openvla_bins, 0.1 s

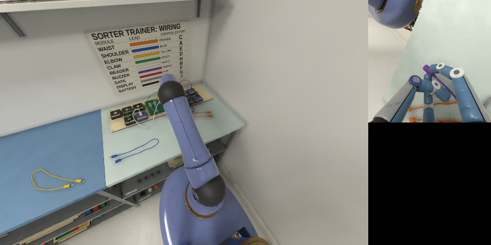R -11 1 781, 27 93 25, -35 -15 92, 18, tips 0 28 102, 11 1 143, -12 2 143. Base. Camera 654, 0 -64 -77

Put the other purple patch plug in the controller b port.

124 120 121 138 129 135 6 128 128 128 128 128 128 128 128 128 128 128 128
